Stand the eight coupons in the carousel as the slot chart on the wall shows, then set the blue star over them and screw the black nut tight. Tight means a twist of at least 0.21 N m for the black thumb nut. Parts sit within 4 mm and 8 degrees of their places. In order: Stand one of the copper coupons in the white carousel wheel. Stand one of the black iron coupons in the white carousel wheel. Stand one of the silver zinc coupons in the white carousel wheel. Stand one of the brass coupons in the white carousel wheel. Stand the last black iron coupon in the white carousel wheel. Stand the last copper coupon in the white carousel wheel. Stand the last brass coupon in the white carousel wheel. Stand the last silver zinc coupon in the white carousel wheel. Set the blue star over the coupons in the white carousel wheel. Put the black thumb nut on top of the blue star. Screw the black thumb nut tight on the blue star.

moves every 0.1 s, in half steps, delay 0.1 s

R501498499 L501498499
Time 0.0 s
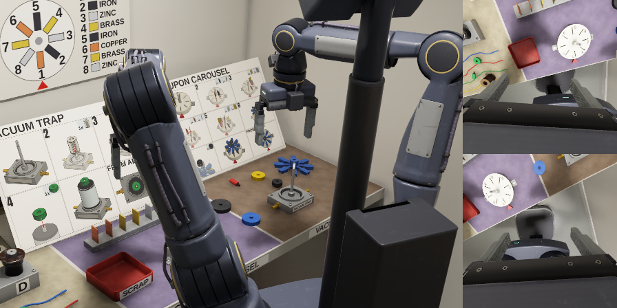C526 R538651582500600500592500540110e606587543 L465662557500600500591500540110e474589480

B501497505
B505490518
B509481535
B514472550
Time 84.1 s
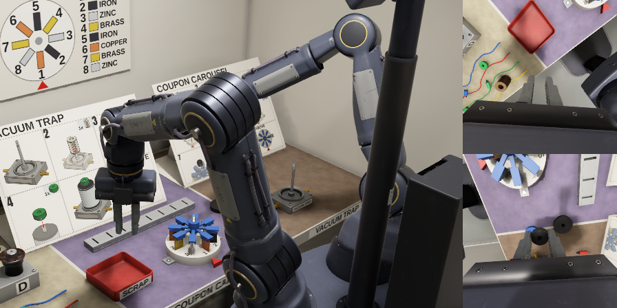C526 R509698612501600500432500573028e575598604 L459680528500600499600500500020e504589472

R443500412500460500500
R443500412500460500500
R443502414499462501500
R456510432499472501500
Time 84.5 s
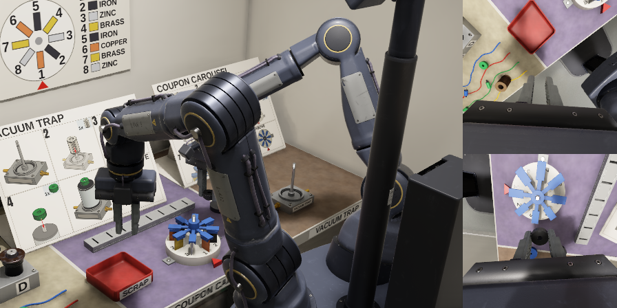C526 R497698594501600500413501550028e564600601 L459680528500600499600500500020e504589472

R472516453501478501500
R489512478500454503500
R499504493499420501500
R504500502500400500500
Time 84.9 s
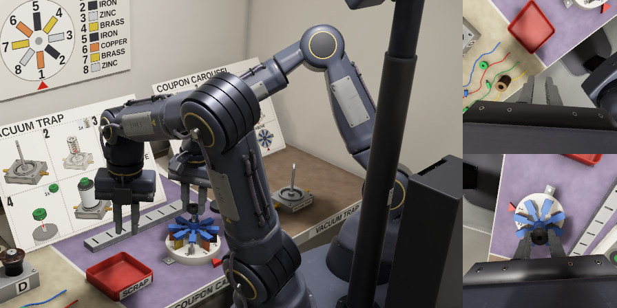C526 R489701583500600500404500528028e556603599 L459680528500600500600500500020e504589472

R503498500500396500500
R501498499500398500500
R503500500500398500500
R503500500500398500500
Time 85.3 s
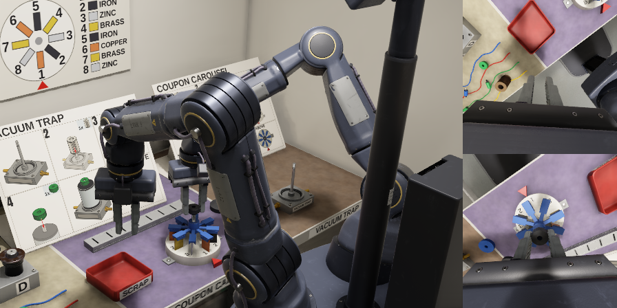C526 R490701583500600500410500457028e556607605 L459680528500600500600500500020e504589472

R503498500500396500500
R503498500500398500500
R503498500500404500500
R503500500500438500500
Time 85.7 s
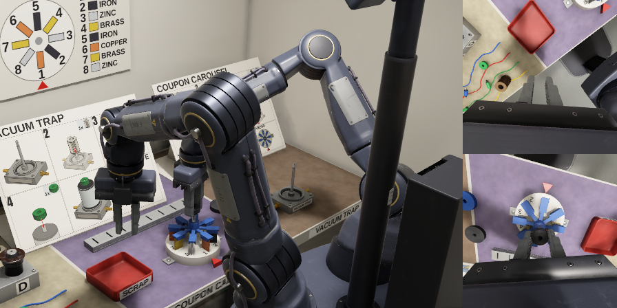C526 R490701583500600500462500407028e556611610 L459680528500600500600500500020e504589472

hold
R501498499499496501500
R501498499
R503498500500500500500
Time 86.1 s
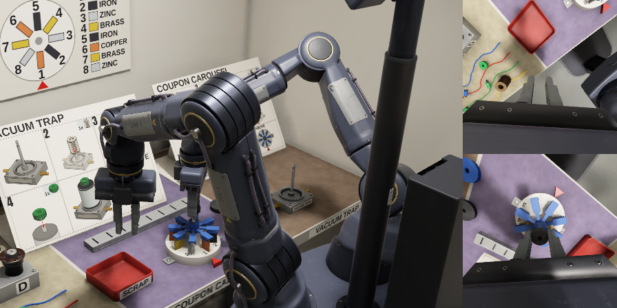C526 R490701583500600500489500401028e556613612 L459680528500600500600500500020e504589472

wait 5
R503500500
hold
hold
hold
hold
R504502499
R504506499
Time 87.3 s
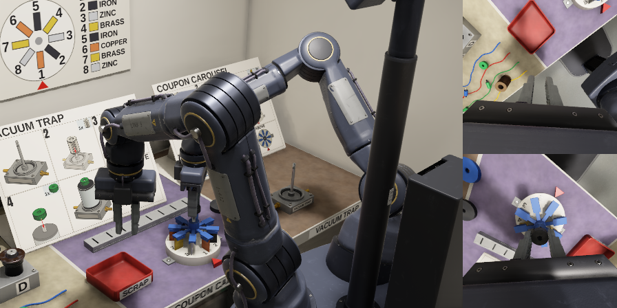C526 R490701583500600500489500401028e556613612 L459680528500600500600500500020e504589472

R503508500
R501508499
R501508499
R501508499
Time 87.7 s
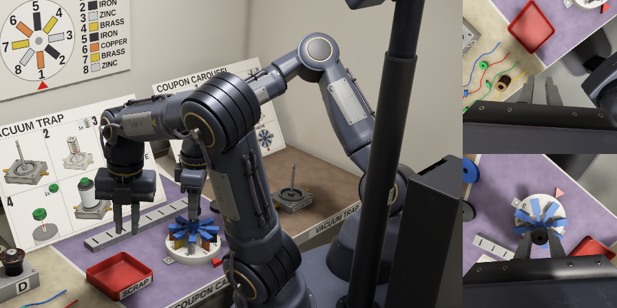C526 R490703583500600500489500401028e556613613 L459680528500600500600500500020e504589472

R503510500
R503508500
R503508500
R503506500
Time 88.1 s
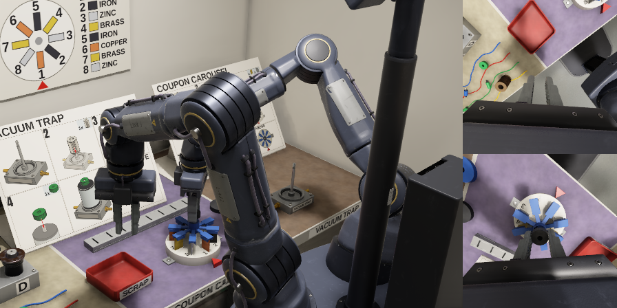C526 R490704583500600500489500401028e555614613 L459680528500600500600500500020e504589472

hold
hold
R503498500500500500500
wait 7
R503498500500500500515
R503498500500500500511
hold
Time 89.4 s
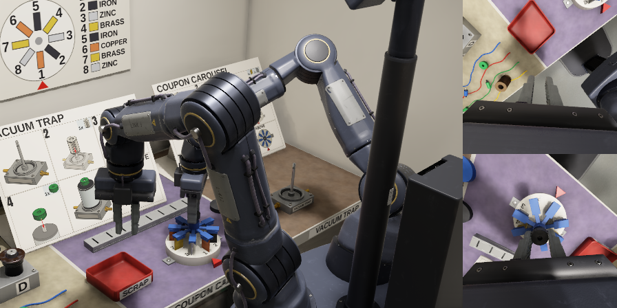C526 R490705583500600500489500401028e555614613 L459680528500600500600500500020e504589472

hold
hold
hold
hold
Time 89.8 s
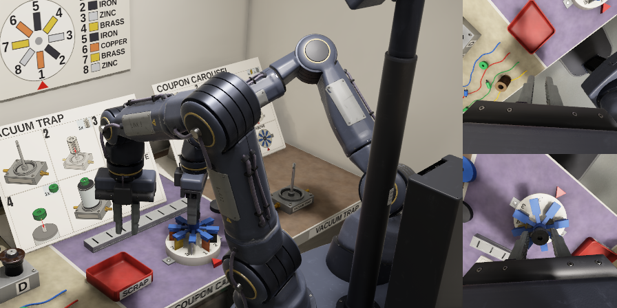C526 R490705583500600500489500401039e555614613 L459680528500600500600500500020e504589472

R504500499
R507500499500500500461
hold
hold
hold
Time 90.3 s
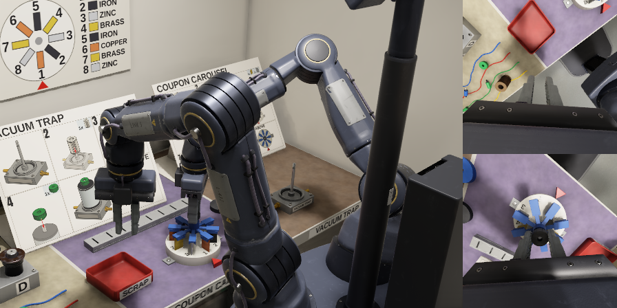C526 R490705583500600500489500401028e555614613 L459680528500600500600500500020e504589472

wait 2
R506500500500544500500
R506500500500588500500
R506500500500612500500
R506500500500612500500
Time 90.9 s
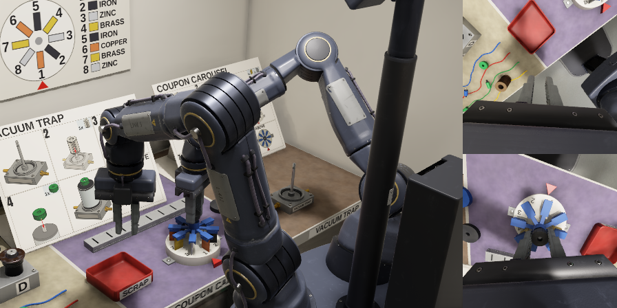C526 R490705583500600500453500412028e555612611 L459680528500600500600500500020e504589472

R506500500500616500500
R506500500500614500500
R506500500500616500500
R506500500500614500500
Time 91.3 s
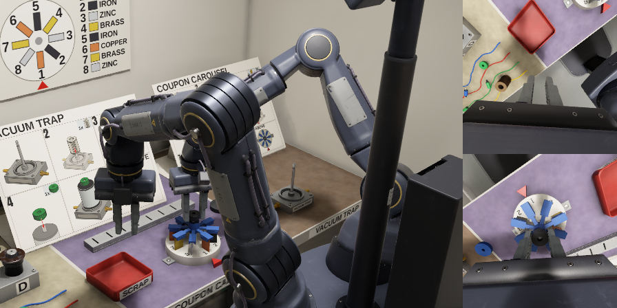C526 R490705583500600500403500474028e555607604 L459680528500600500600500500020e504589472

R507500502500614500500
R507500502500614500500
R507500502500614500500
R507500502500614500500
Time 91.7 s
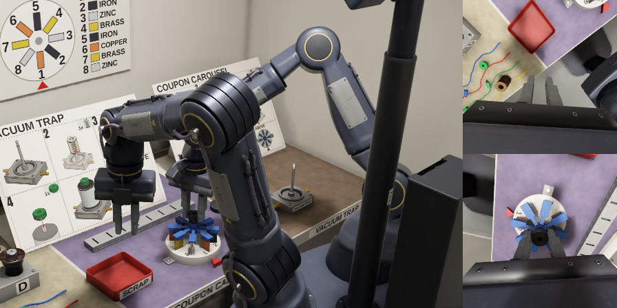C526 R490705583500600500414500552028e554604598 L459680528500600500600500500020e504589472

R507500502500612500500
R507500502500614500500
R508500501501614499500
R508500501500612497500
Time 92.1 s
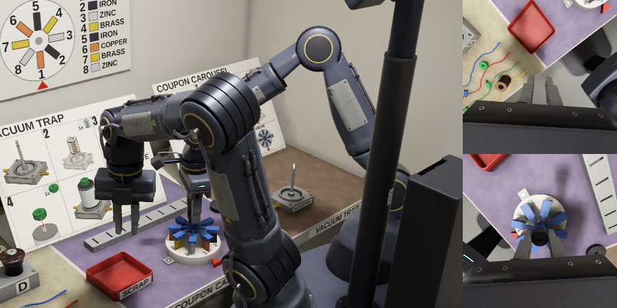C526 R490705583499600500477500597028e554601590 L459680528500600500600500500020e504589472

R508500501499614499500
R508500501500616500500
R507500499499614499500
R507500499499614499500
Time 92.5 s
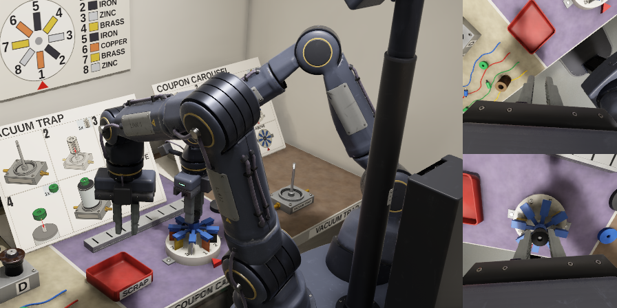C526 R490705583499600500554500584028e553599582 L459680528500600500600500500020e504589472

R507500499499616499500
R507500499499612499500
R507500499500614500500
R507500499500614500500
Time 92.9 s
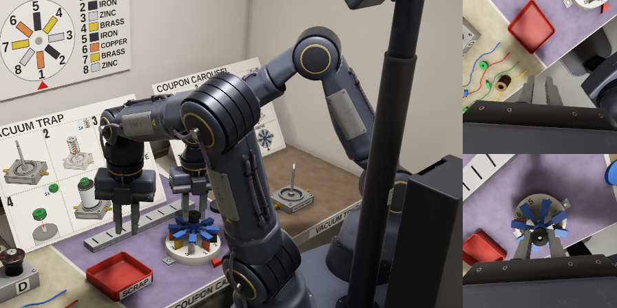C526 R490705583500600500598500518028e551598574 L459680528500600500600500500020e504589472

R507500499500614500500
R506500498500614500500
R506500498500614500500
R506500498500612500500
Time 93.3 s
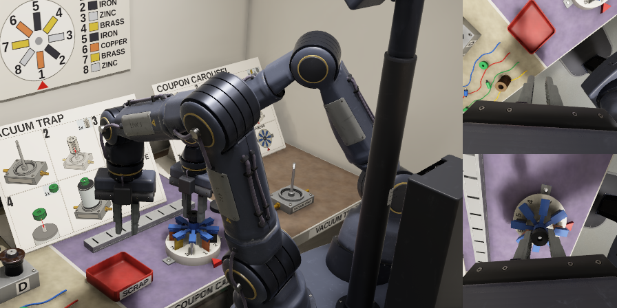C526 R490705583500600500581500442028e549598565 L459680528500600499600500500020e504589472

R504500499500612500500
R504500499500614500500
R504500499500614500500
R504500499500606500514
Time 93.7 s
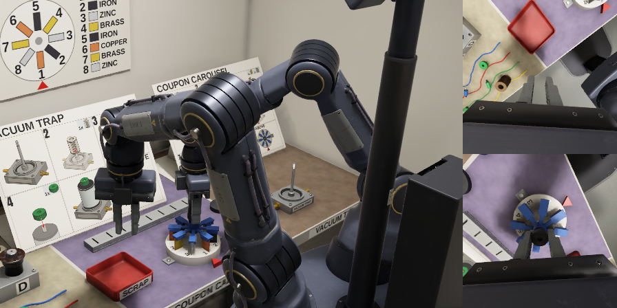C526 R490706583500600500515500401028e547600555 L459680528500600500600500500020e504589472

R504498499500568500511
R506498500500528500500
hold
R503500500500492500500
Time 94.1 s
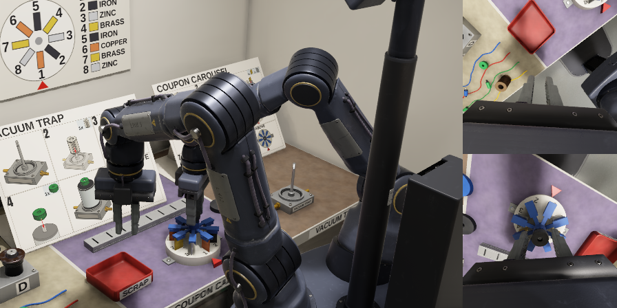C526 R490705583500600500473500404042e546602549 L459680528500600500600500500020e504589472

R501500499500454500500
R503498500500414500500
R501498501500392500500
R501498501500388500500
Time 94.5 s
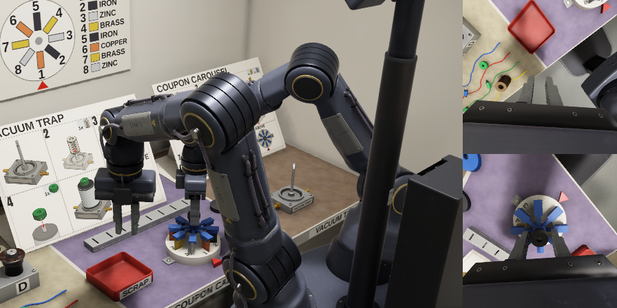C526 R490706583500600500514500401039e546601552 L459680528500600500600500500020e504589472

R503498500500390500500
R503498500499388501500
R503498500499390501500
R503500500500386500500
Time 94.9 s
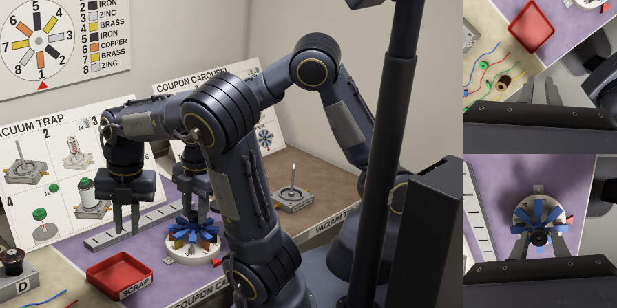C526 R490706583500600500581500442039e549598562 L459680528500600500600500500020e504589472

R501500499500388500500
R501498499500388500500
R503498500500388500500
R503498500500390500500
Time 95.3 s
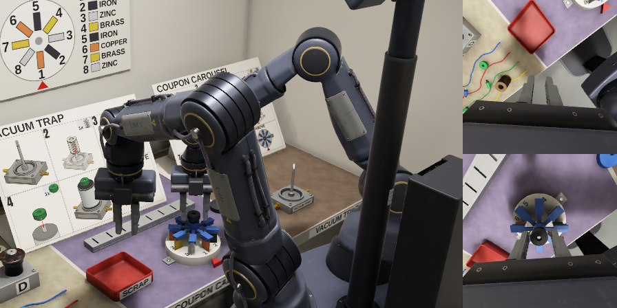C526 R490706583500600500598500518039e551598572 L459680528500600500600500500020e504589472

R503498500500388500500
R503498500500390500500
R503500500500390500500
R503500500499390499500
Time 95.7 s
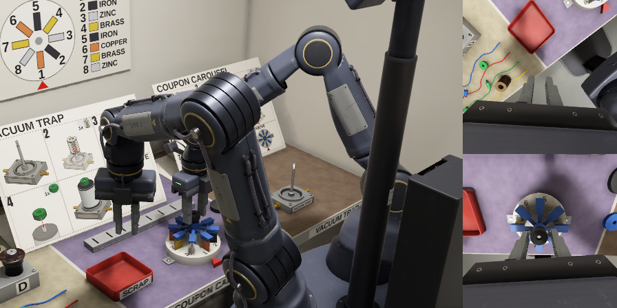C526 R490706583500600500546500589039e553599583 L459680528500600500600500500020e504589472

R503498500500388500500
R503498500500388500500
R503498500500390500500
R503500500500388500500
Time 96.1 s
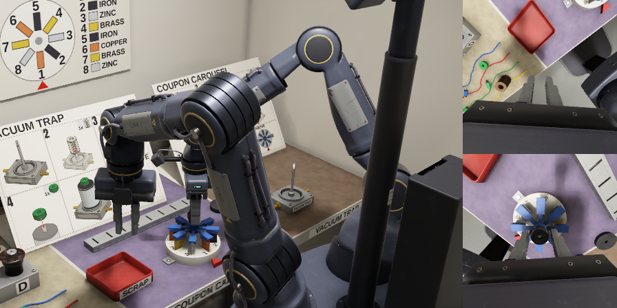C526 R490705583500600500478500598039e553600589 L459680528500600500600500500020e504589472

R501500499500388500500
R501500499500390500500
R503498500500388500500
R503498500500386500500
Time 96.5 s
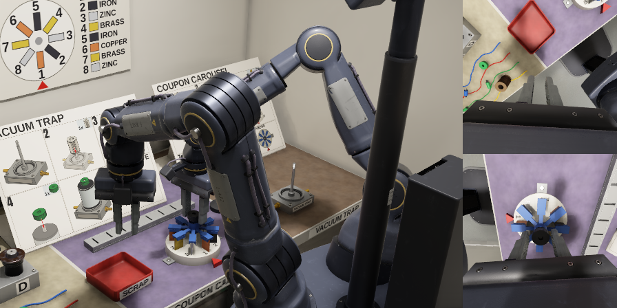C526 R490706583500600500414500552039e554603596 L459680528500600500600500500020e504589472

R503500500500390500500
R501500499500388500500
R501500499500386500500
R503498500500388500500
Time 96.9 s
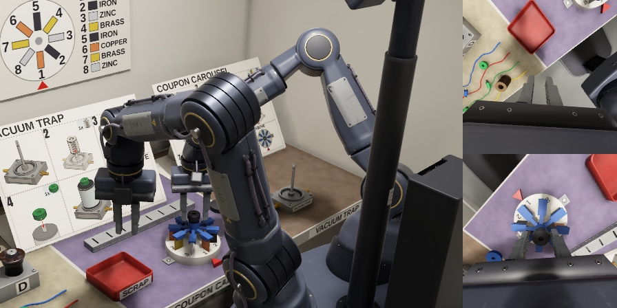C526 R490706583500600500403500475039e555607604 L459680528500600500600500500020e504589472

R503498500500388500500
R503498500500388500500
R503500500500388500500
R503500500500396500500
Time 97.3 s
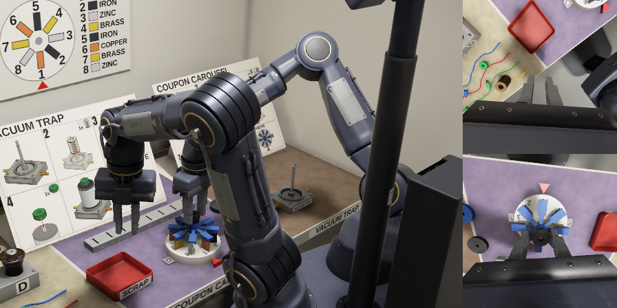C526 R490705583500600500451500413039e555611610 L459680528500600500600500500020e504589472

R501500499500432500500
R501498499500474500500
hold
R503498500499500501461
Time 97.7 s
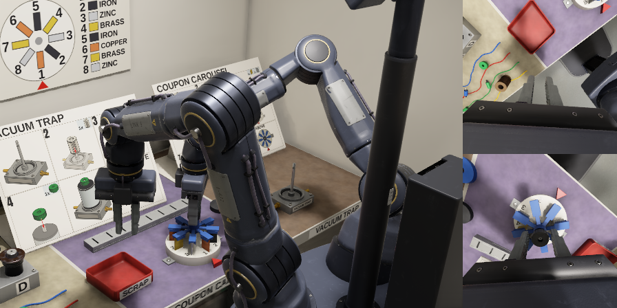C526 R490705583500600501490501401039e555614613 L459680528500600500600500500020e504589472

hold
hold
hold
hold
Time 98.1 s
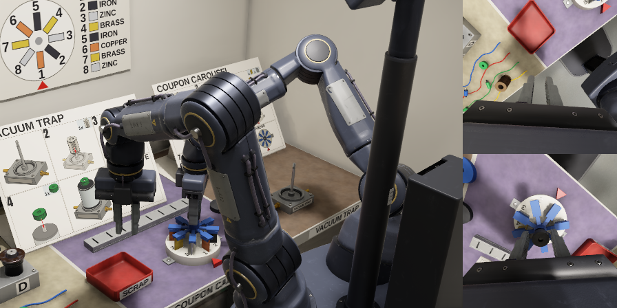C526 R490705583500600500490500401031e555614614 L459680528500600500600500500020e504589472

hold
hold
hold
R501500501501544499500
R503500500501590499500
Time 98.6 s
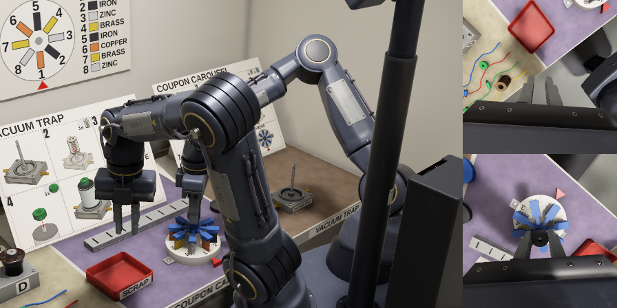C526 R490705583500600500488500401028e555614614 L459680528500600500600500500020e504589472

R501500501500614500500
R501500501500614500500
R503500503501614499500
R503500503501616499500
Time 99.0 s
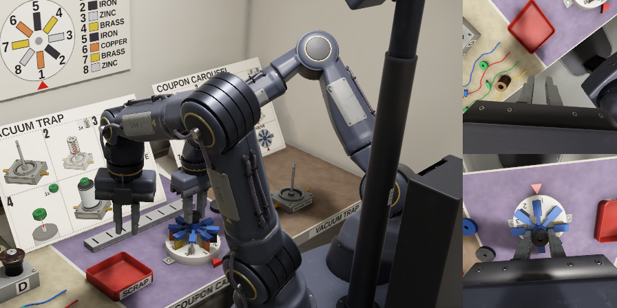C526 R490706582500600499422500437028e555610608 L459680528500600500600500500020e504589472

R504500504500616500500
R504500504501614499500
R507500505501612499500
R507500505501616499500
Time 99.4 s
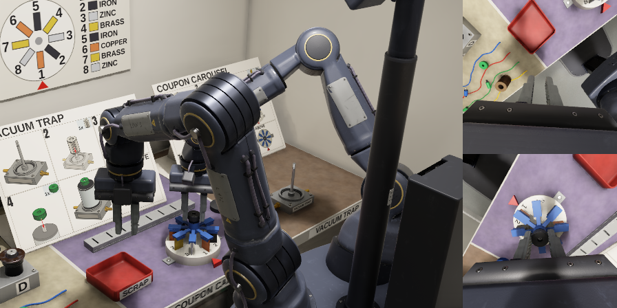C526 R490706582500600499401500513028e554606602 L459680528500600500600500500020e504589472

R507500505501616499500
R508500503501616499500
R508500503500614497500
R510500502500614497500
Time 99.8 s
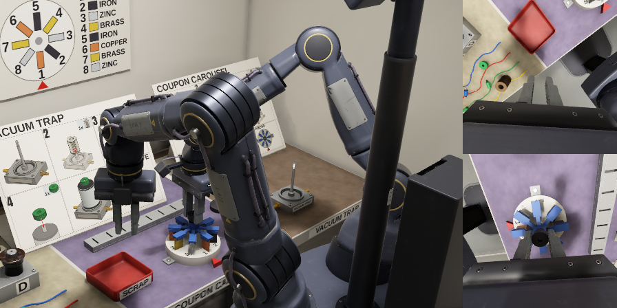C526 R489706583499600500441500581028e554602595 L459680528500600500600500500020e504589472

R510500502500614497500
R510500502500612497500
R511500501499614499500
R510500499499612499500
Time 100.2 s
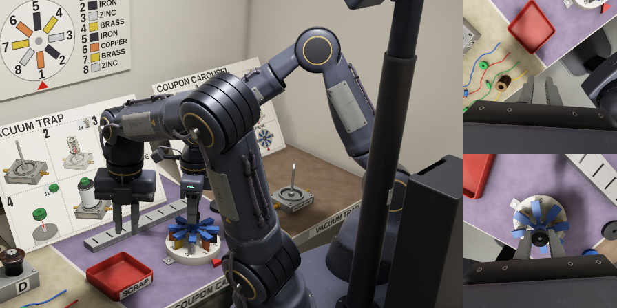C526 R489706583499600500518500598028e553600587 L459680528500600500600500500020e504589472

R510500499499614499500
R511500498499612499500
R510500496499612499500
R510500496499614499500
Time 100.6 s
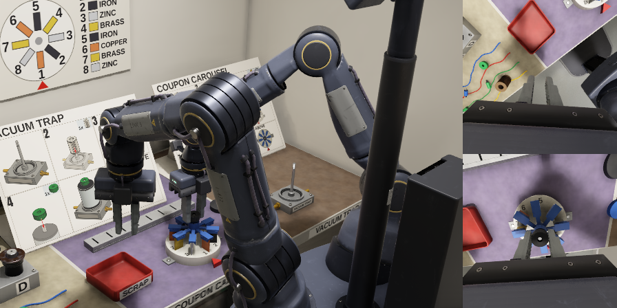C526 R490706583499600501583500555028e552598579 L459680528500600499600500500020e504589472

R507500496499612499500
R507500496497612500500
R507500496497614500500
R506500495499614499500
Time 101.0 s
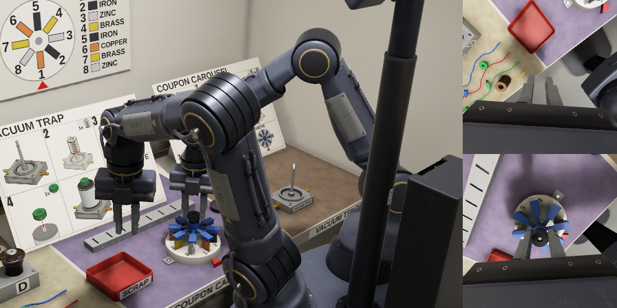C526 R490706584500600500598500478028e550598570 L459680528500600500600500500020e504589472

R504500496500612500500
R504500496500612500500
R504500496500616500500
R503500497500612500500
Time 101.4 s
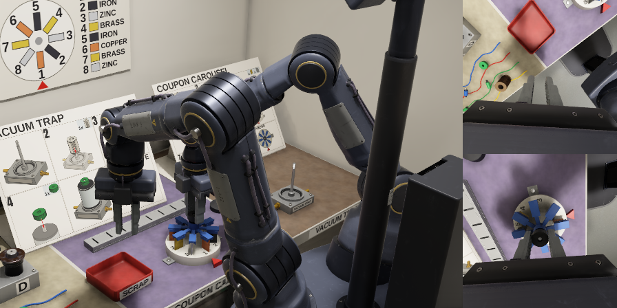C526 R490706583500600500552500415028e548599561 L459680528500600500600500500020e504589472

R503500497500612500500
R501500499500604500514e484522442
R501500499500566500511
R503500500500528500500
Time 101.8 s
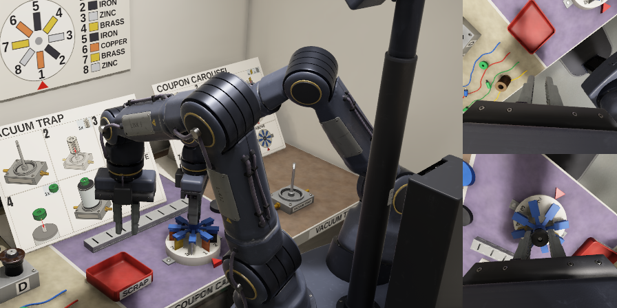C526 R490706583500600500479500402028e546602550 L459680528500600500600500500020e504589472

hold
hold
hold
R503498500500492500500
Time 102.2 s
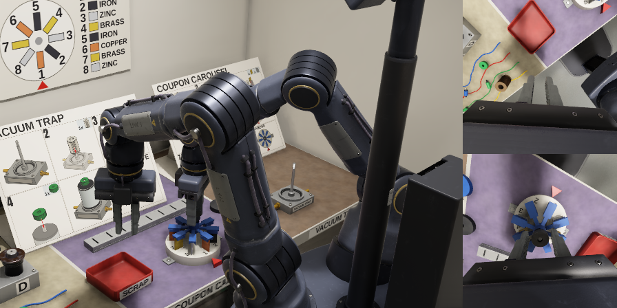C526 R490706583500600500474500403039e545603548 L459680528500600500600500500020e504589472

R503498500500456500500
R503498500500416500500
R503498500499392501500
R501498501499390501500
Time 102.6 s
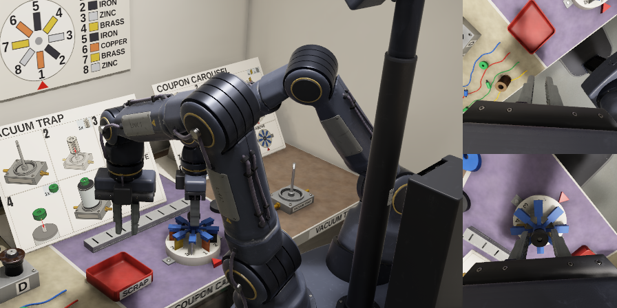C526 R490706583501600500514500401039e546602551 L459680528500600500600500500020e504589472

R503498500500390500500
R501498499501388501500
R501498499499386501500
R503500500500388500500
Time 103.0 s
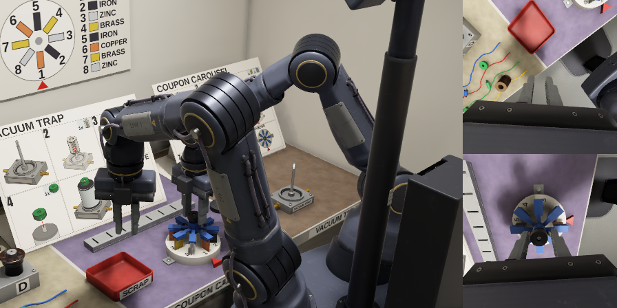C526 R490706583500600500581500442039e548599561 L459680528500600500600500500020e504589472

R503498500500390500500
R503498500500390500500
R503498500500390500500
R503500500500388500500
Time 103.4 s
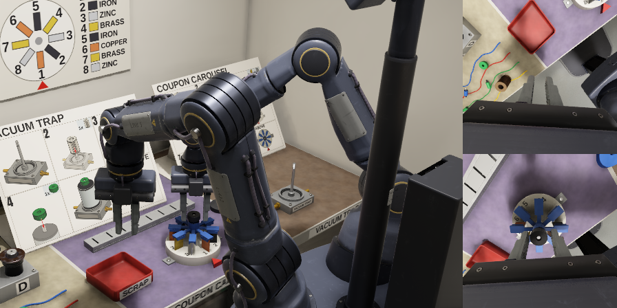C526 R490706583500600500598500518039e550598571 L459680528500600500600500500020e504589472

R503500500500388500500
R503498500500390500500
R503498500500388500500
R503498500499386499500
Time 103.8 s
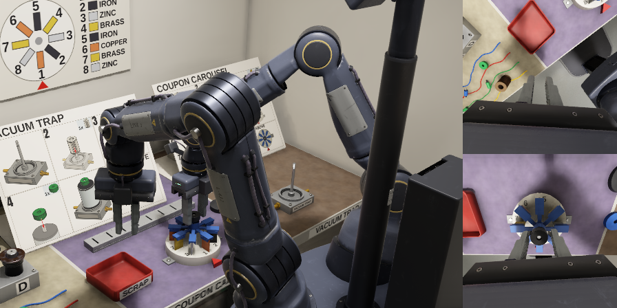C526 R490706583500600500556500583039e552598580 L459680528500600500600500500020e504589472

R503500500499386499500
R503500500500388500500
R503498500500388500500
R501498499500388500500
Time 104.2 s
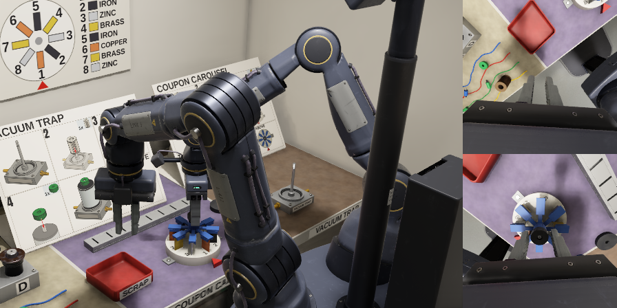C526 R490706583500600500479500598039e553600588 L459680528500600500600500500020e504589472

R501498499500388500500
R503500500499386501500
R503500500500388500500
R503500500500386500500
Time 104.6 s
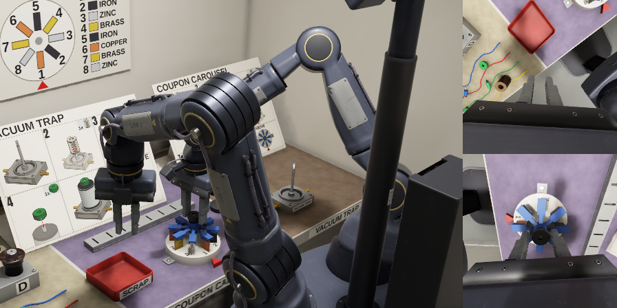C526 R490706583500600500415500552039e554603596 L459680528500600500600500500020e504589472

R501498499500388500500
R503498500500388500500
R503498500500388500500
R503500500500388500500
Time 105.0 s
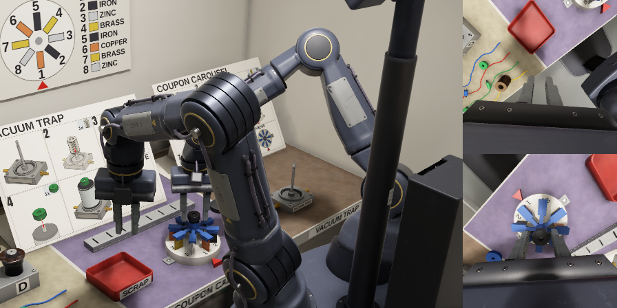C526 R490706583500600500403500474039e554607603 L459680528500600500600500500020e504589472

R503500500500388500500
R503500500500390500500
R501498499499388501500
R501500499500394500500
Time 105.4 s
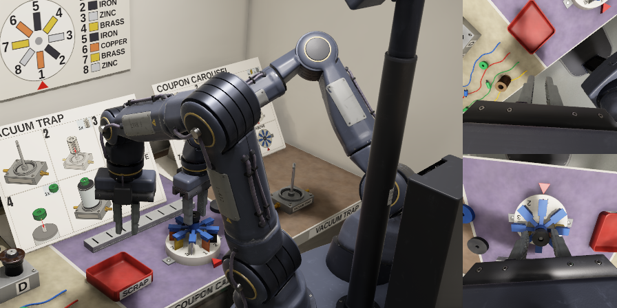C526 R490706583500600500451500413039e555611609 L459680528500600500600500500020e504589472

R503500500500434500500
R503498500500474500500
hold
R501498499500500500461
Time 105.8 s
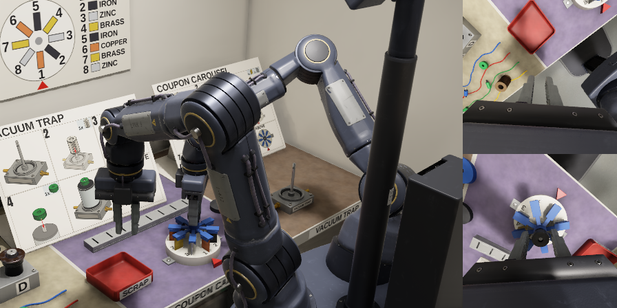C526 R490706583500600500489500401039e555614613 L459680528500600500600500500020e504589472

hold
hold
hold
hold
